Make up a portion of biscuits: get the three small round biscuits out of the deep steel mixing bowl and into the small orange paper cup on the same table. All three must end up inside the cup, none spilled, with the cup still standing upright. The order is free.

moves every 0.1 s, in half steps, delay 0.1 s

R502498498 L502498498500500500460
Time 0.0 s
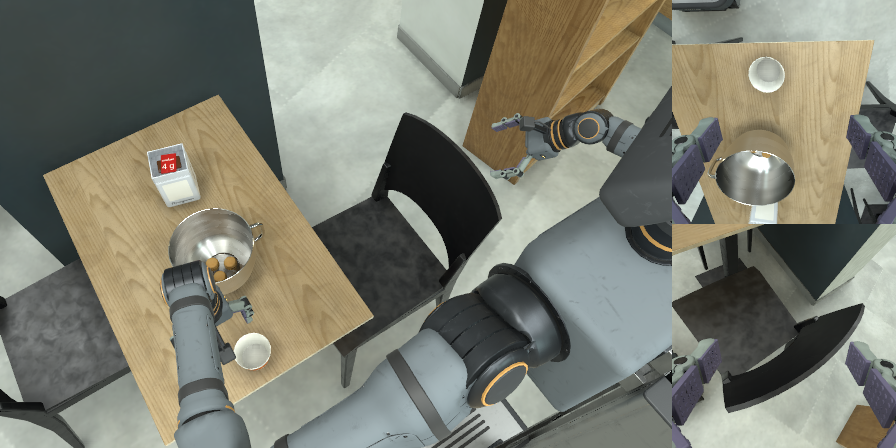C561 R590758439430567524511478597106e682700366 L445745328500600500415500447106e475667255

R502492500 L499492510503508506460
R500480504 L491484531510520515460
R497464510 L484474562515538527500
R496448515 L475466589520554538460
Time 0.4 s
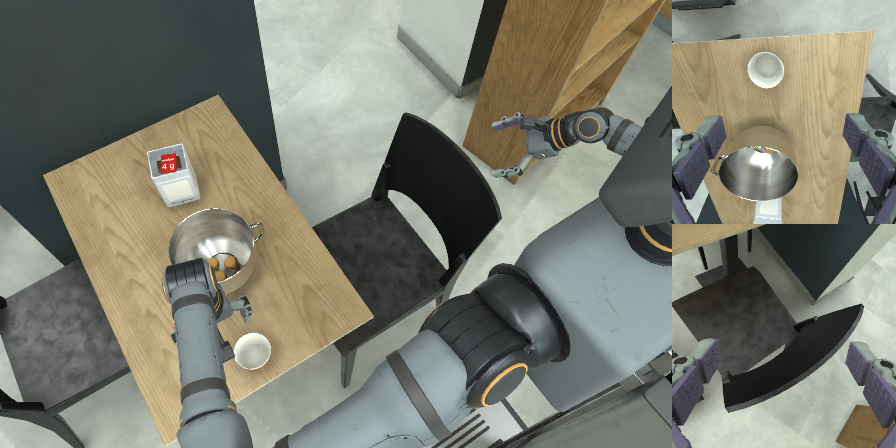C561 R589755440430568524511478597106e683698368 L443743333492600505410495457083e475670255

R492434521 L472462612517566544460
R492426523 L467458624513574547465
R491420525 L466458632507578546500
R491418525 L464460639498580542500
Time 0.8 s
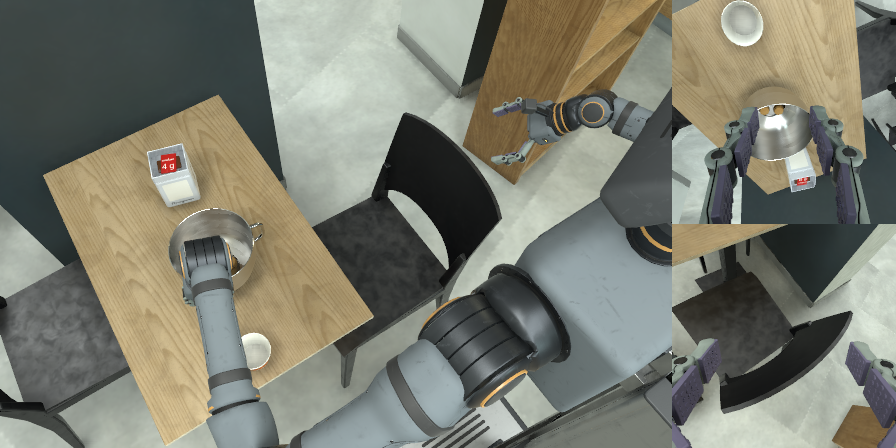C561 R588746443430568524511478597106e686691375 L438738349476595517403477489041e482692264

R491418525 L465464641490580537500
R491418525 L467468642481580530500
R491418525 L467472642472580521500
R491416525 L469478642467582512500
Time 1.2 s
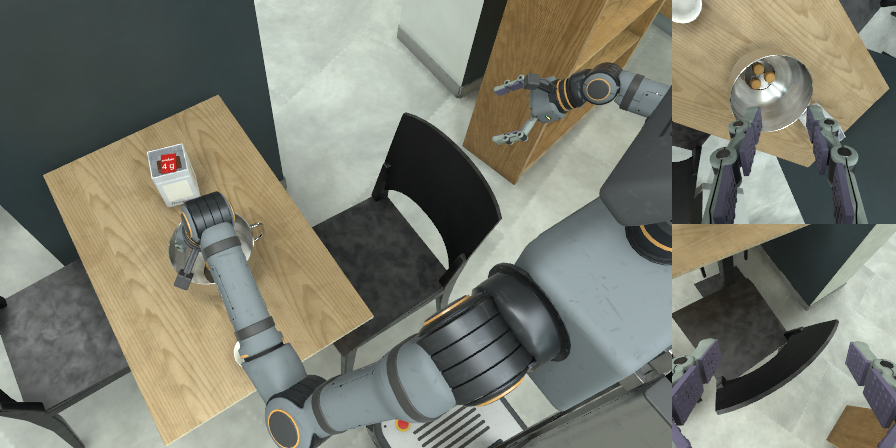C561 R586733448430568524511478597106e688680383 L432733371469592522413463532041e490707293

R490418523 L470482638464582502500
R492422521 L474486633461580492500
R494432517 L478488617465572488500
R495442513 L484490596470560485500
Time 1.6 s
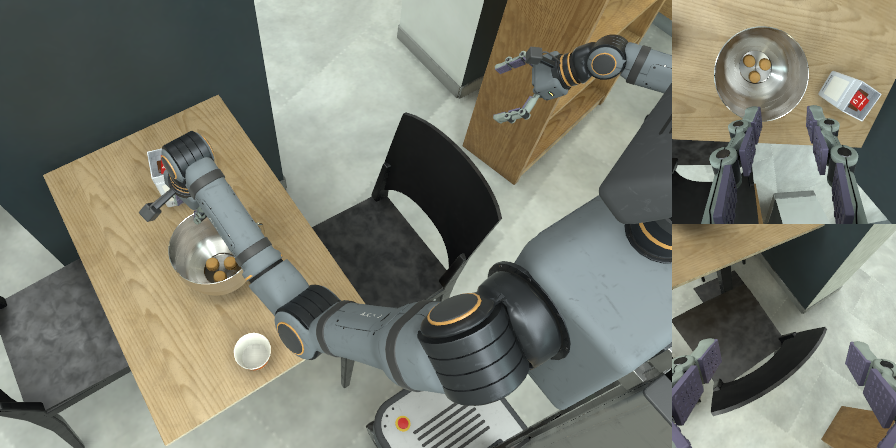C561 R585721452430568524511478597106e689671389 L426731392480597514434476571041e490696325

R497460508 L493492563479542488500
L499492532489524493500
R502488496 L503494510496512498500
hold
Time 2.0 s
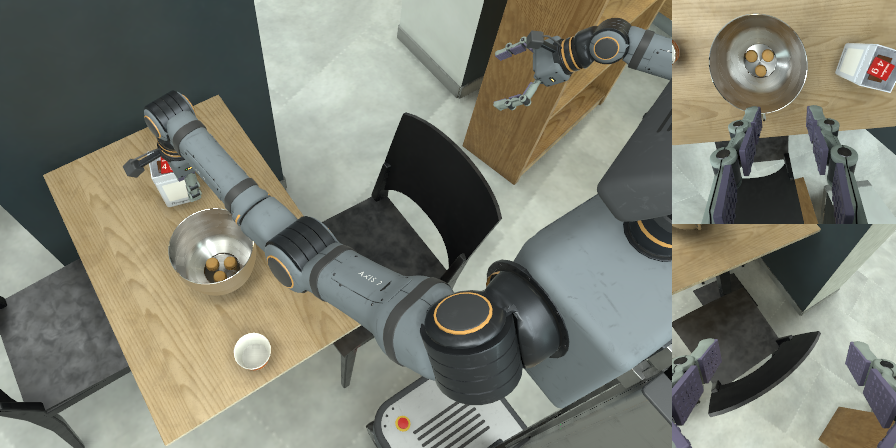C561 R584716454430568523511478597106e688670390 L425730401487599508448487584041e488682337

hold
hold
hold
hold
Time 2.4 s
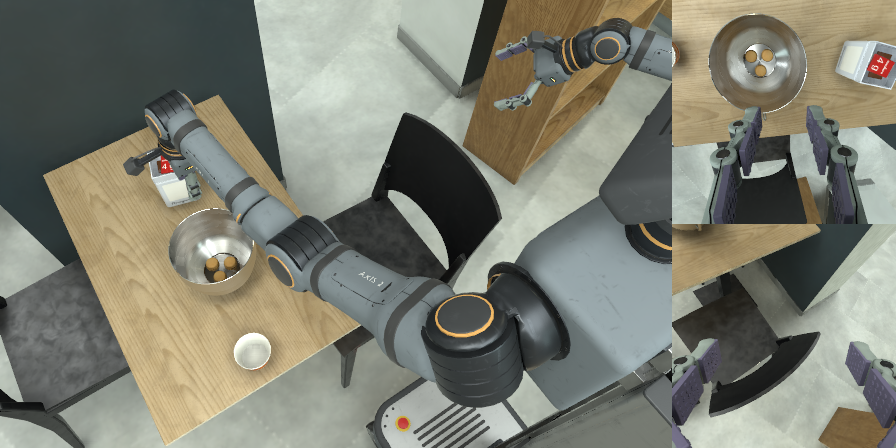C561 R584716453430568524511478597106e688670390 L425730401487599508448486585041e488682337

R506496495 L501498494
R507494493 L501496492
hold
hold
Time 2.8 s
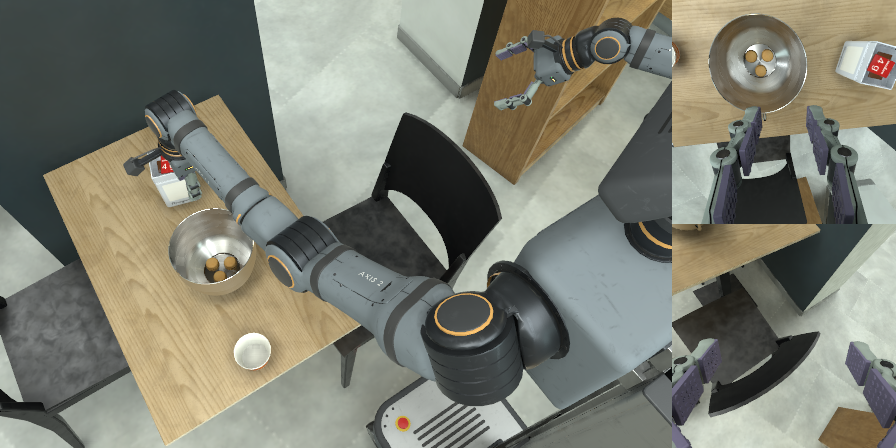C561 R584716453430568524511478597106e689667391 L425730400487599508448486585041e488683336

hold
hold
hold
R503500494 L502500498
R503506494e498520498 L502508496e500504504
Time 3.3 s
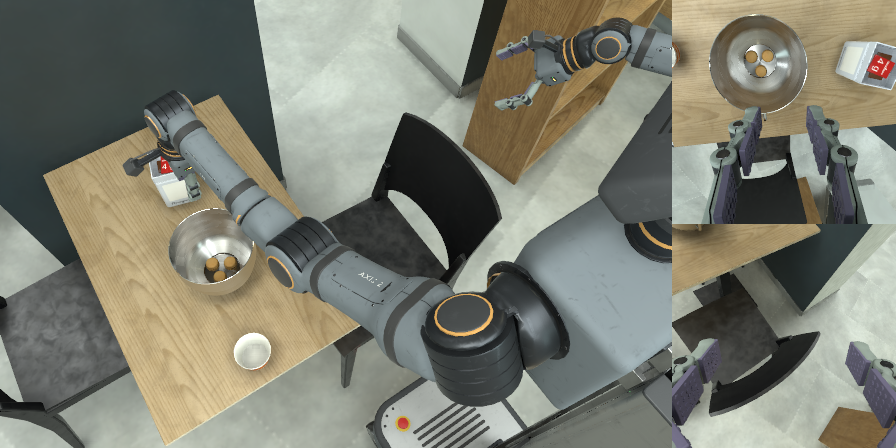C561 R584716453430568524511478597106e689666391 L425730401487599508448486585041e488683336

R503518494e498532498 L502520496e500514504
R504530496e498544498 L502532496e498530504
R504544496e498560498 L502546496e498542504
R504556496e495578494 L500558498e500548504
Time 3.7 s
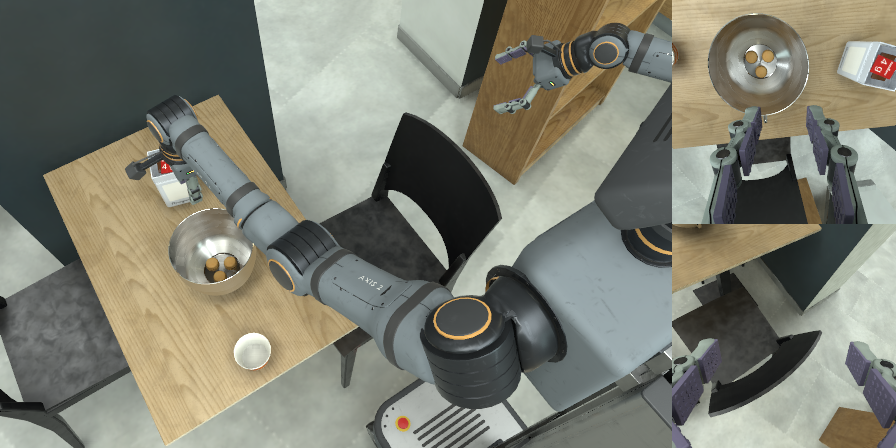C561 R584721453430568524511478597106e689671391 L425736400487599508448486585041e488687336

R504562496e495588492 L502564498e500552504
R504562496e495588492 L502564496e500552504
R504556496e498574496 L502556496e500550504
R504554496e498568498 L502554496e498550504
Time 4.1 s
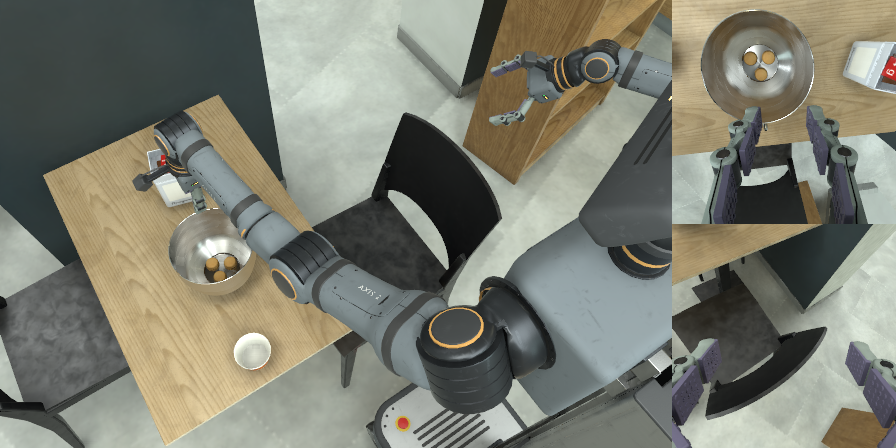C561 R584731453430568524511478597106e688683390 L425745400487599508448486585041e488696336

R504552496e498564498 L500552496e498550504
R504554496e498568498 L502556496e498552504
R504552496e498564498 L502554496e498552504
R504554496e498568496 L502556496e500550504
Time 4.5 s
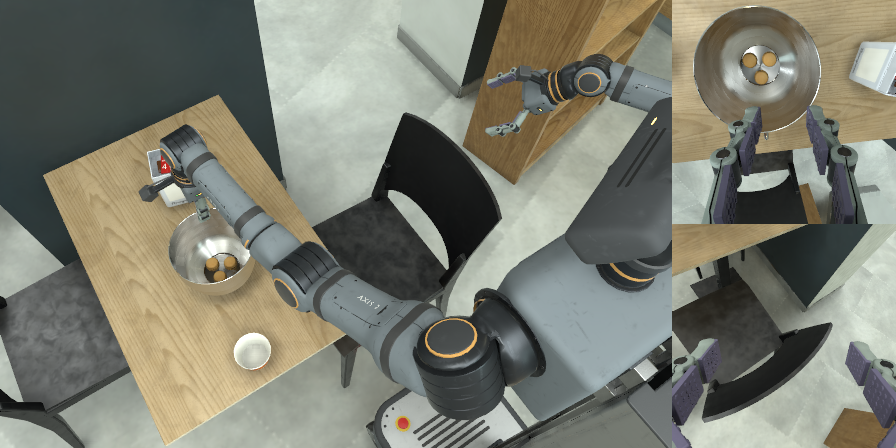C561 R584740453430568524511478597106e688692390 L425755400487599508448486585041e488705336

R504550496e498560498 L502550498e498548504
R503552494e498564498 L502552496e498548504
R504550496e498560500 L502548498e498548504
R502552496e498564498 L502552496e498550504
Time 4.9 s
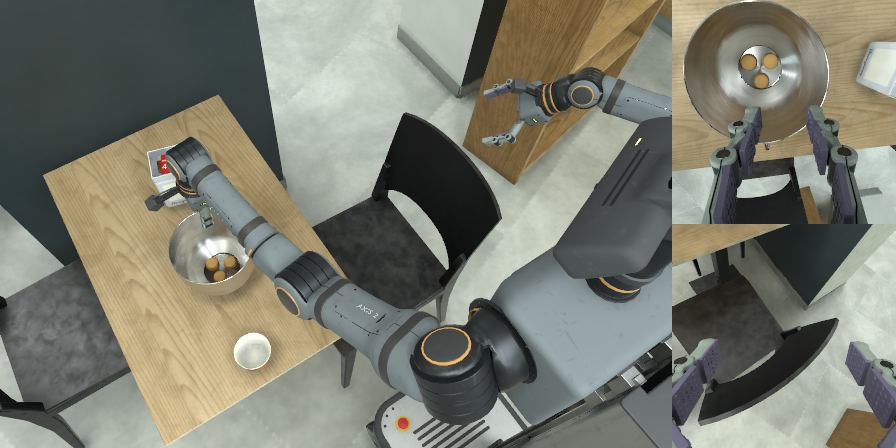C561 R584748453430568524511478597106e688700390 L425762400487599508448486585041e488713336

R502552496e498564500 L500552496e498552504
R502554496e498566500 L500556496e498554504
R504558496e498570498 L500560498e500556504
R504558496e498568498 L502560498e500556504
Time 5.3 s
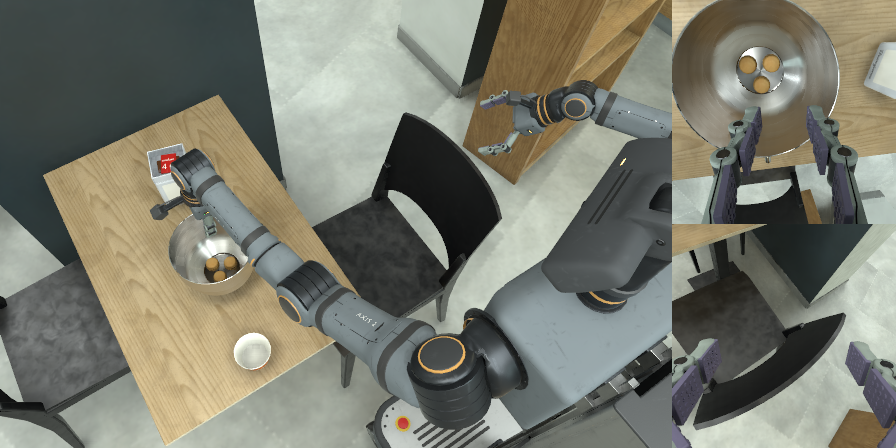C561 R584757453430568524511478597106e688709390 L425771400487599508448486585041e488723336

R504558496e498570498 L502560498e500556504
R504556496e498568498 L502558496e500556502
R504552496e500560500 L502552496e500552502
R504542496e500542504 L502544496e498550504
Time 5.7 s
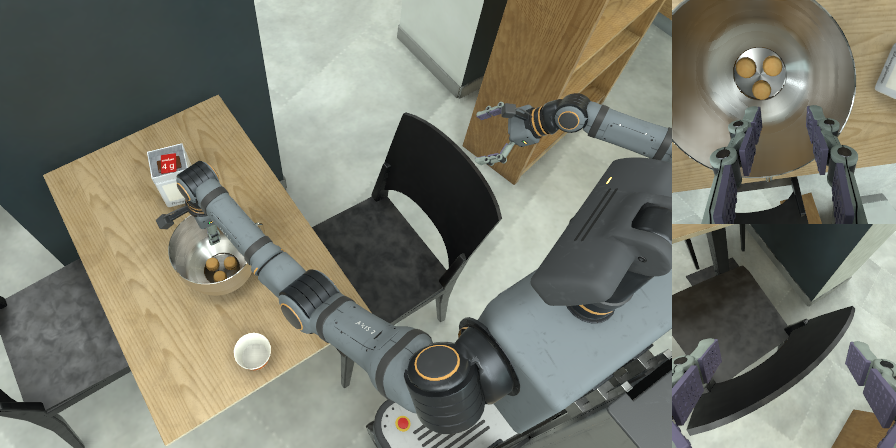C561 R584767453430568524511478597106e688719390 L425781400487599508448486585041e488732336

R504530496e503526506 L502530498e498538504
R504516496e500516504 L502516498e498522504
Re500510502
hold
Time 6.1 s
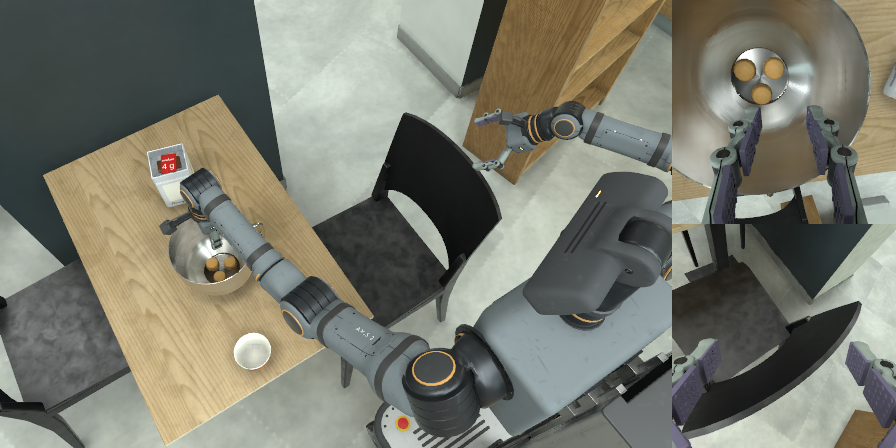C561 R584771453430568524511478597106e689721391 L425785400487599508448486585041e488738336

L502500496
hold
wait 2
L507526493500502500500
L513556489500506500500
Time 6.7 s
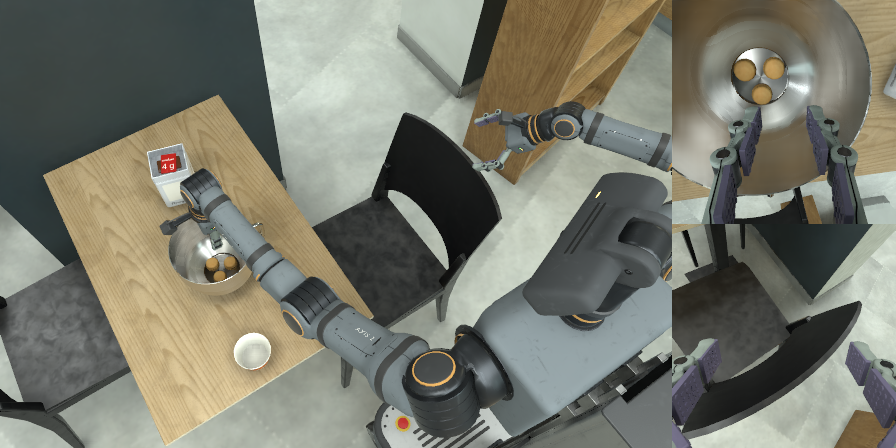C561 R584771453430568524511478597106e689721391 L425786400487599508448486585041e488738336

L520594482500512500500
L524618479500514500500
L522626482500512500500
L516622484500508500500
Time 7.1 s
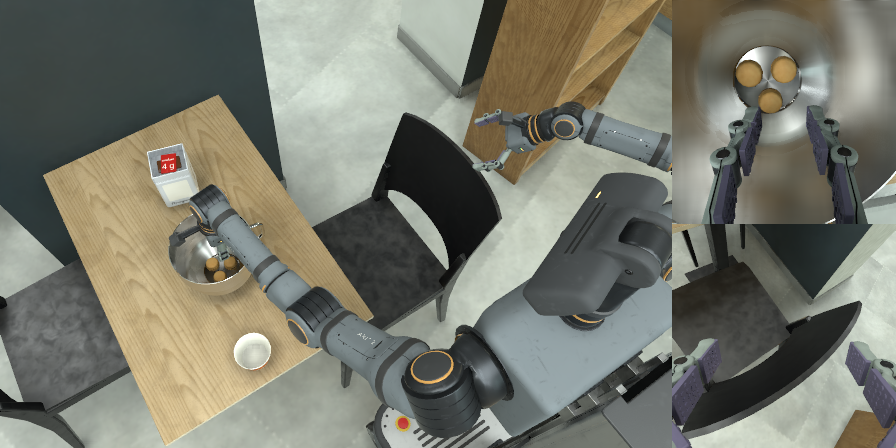C561 R584771453430568524511478597106e689721391 L429805398488599508454487588041e491745333

L511598491
L505570493
L504540498
hold
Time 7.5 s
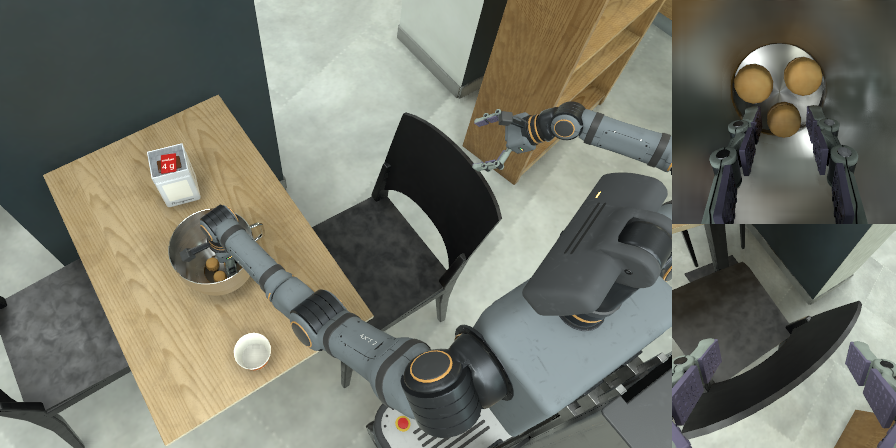C561 R584771453430568524511478597106e689721391 L429816397488599508455487589041e492745334

L502504498
hold
hold
L502498496502500500489
hold
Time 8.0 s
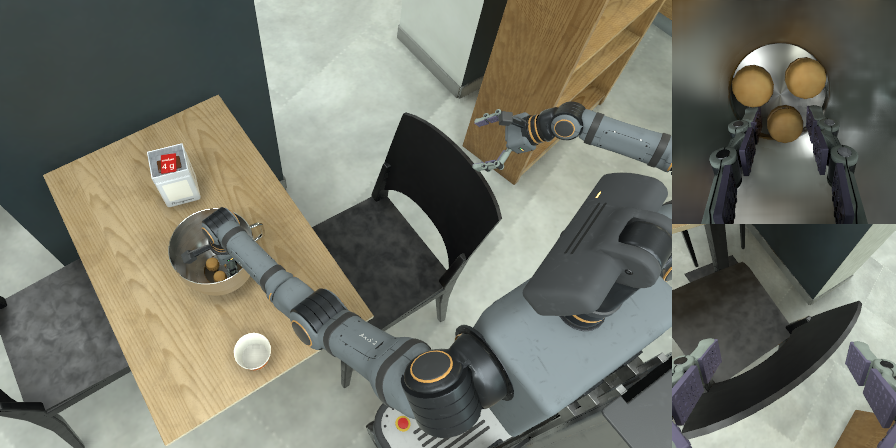C561 R584771453430568524511478597106e689721391 L429817397488599509455487589041e492746334

hold
hold
hold
hold
hold
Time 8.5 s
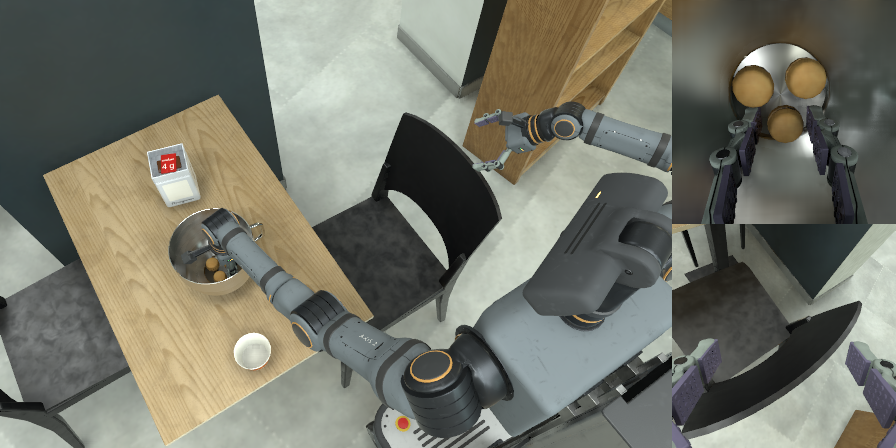C561 R584771453430568524511478597106e689721391 L430817397488599509456486588038e492746333

hold
hold
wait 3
L502484496
L504462496
